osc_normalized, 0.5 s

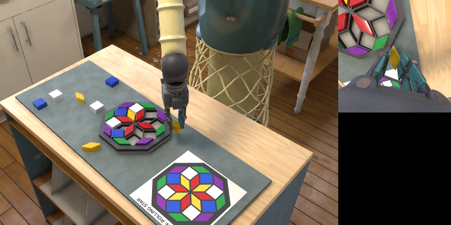R 725 -69 93, -1 1 -100, -47 88 1, 26. Base. Camera 1649 229 987, -71 -25 -66, -32 95 -1

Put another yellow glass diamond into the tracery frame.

[0.146, -0.612, -0.016, 0.002, -0.003, -0.198, 0.63, 0.000, 0.000, 0.000]
